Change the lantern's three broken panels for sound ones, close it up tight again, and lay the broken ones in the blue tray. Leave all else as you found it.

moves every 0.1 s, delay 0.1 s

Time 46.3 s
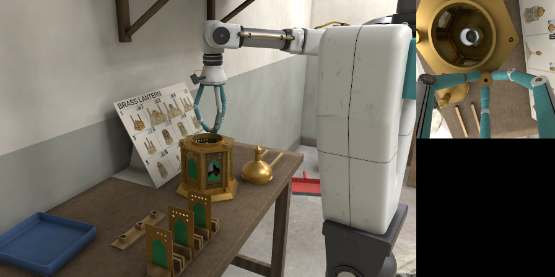C520 R505583507498600501458499591019t500485699i513509700m486508699e595517500

R500498499500424500500i485488494m516494494
R500498499500424500500e501499500
R500498499500424500500
R501498498500423500500
R501498498500423500500
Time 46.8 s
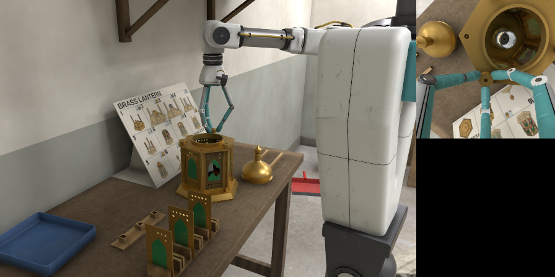C520 R504582508499600498400499503019t500485699i513509700m486508699e595516500

R501498498500423500500e501500500
R500498498500424500500
R500498498501424500500
R500498498501424500500
R501498499501424500500e500500500
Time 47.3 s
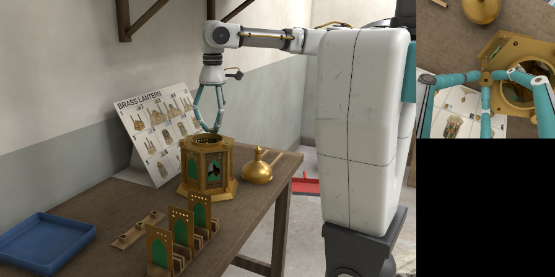C520 R503582508501600498454498411019t500485699i513509700m486508699e595517500

R501498499500424500500
R501498499500424500500i485488493m517494494
R501498498500424500500e500500500
R501498498501423500500
R500498498501423500500
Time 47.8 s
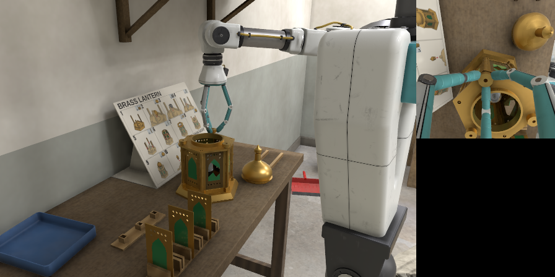C520 R502582507502600500559498419018t500485699i513509699m486509699e595517501

R500498499500423500500e500500500
R500498499500437500500
R500498499500461500500i486488494m514491494
hold
hold
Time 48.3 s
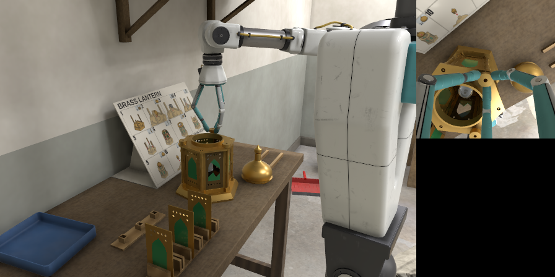C520 R503582506502600501600499494018t500484699i513509699m487510699e595517501

hold
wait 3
R500498499500502500500t500506498i493494497m507495497
R500497499500507500500t500499500i500500501m500500501
R500496499500526500500i501500500m499500500
R500495499500547500500t500499500i501501500m499501500
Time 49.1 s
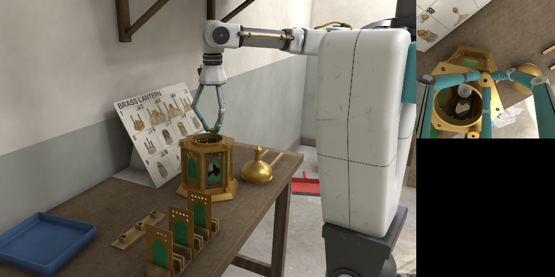C520 R503582506501600501600499494020t500483699i513509700m486510699e595517501

R500495498500563500500t500498500i502501499m499500499e501498500
R501496498500569500500t500498500i502502500m499500500e501497500
R501497498500571500500i502501500m498501500e501497500
R500498498500572500500i502501500m498500500
R500498498500572500500t500499500i502500500
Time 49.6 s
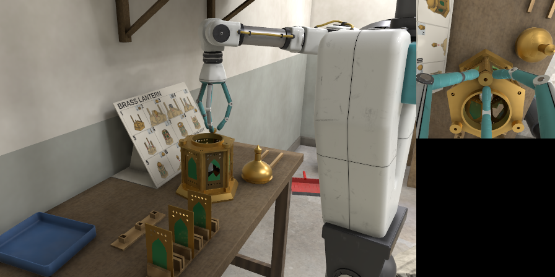C520 R502581507502600500563499422026t500480699i516511700m484511699e595516501

R500499498500572500500m499499500
R501499498500571500500t500499500i501500500e500499500
R501499499500571499500m499500500
R500498499500572500500
R500498499500572500500
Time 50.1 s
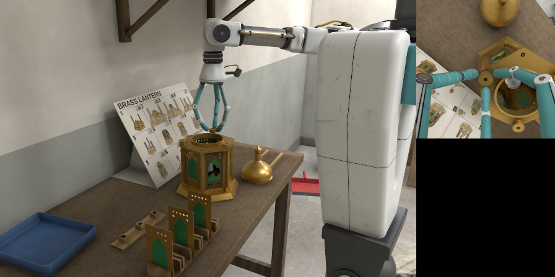C520 R503581508501600498464499407028t500479699i518511700m482511699e595516501

R500499498500572500500e500499500
R501499498500571500500
R500499498500571500500
R500499499500571500500
R500500499500572500500e501500500
